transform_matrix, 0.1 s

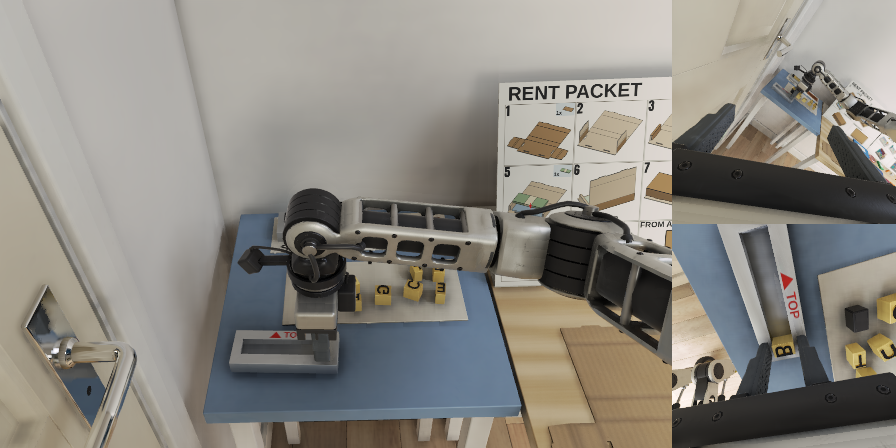R 375 -509 35, 0 0 -100, -1 -100 0, 31. L 413 57 307, 16 -94 -29, -89 -27 37, 110. Camera 317 -48 648, 5 -75 -66, -100 -4 -4
right matrix: 1.000 -0.006 0.003 0.375 -0.006 -1.000 0.000 -0.509 0.003 0.000 -1.000 0.035; gripper: 0.031
left matrix: 0.426 -0.890 0.161 0.413 -0.200 -0.266 -0.943 0.057 0.883 0.369 -0.291 0.307; gripper: 0.110

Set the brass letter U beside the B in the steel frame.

right matrix: 1.000 0.029 0.003 0.374 0.029 -1.000 0.000 -0.510 0.003 0.000 -1.000 0.051
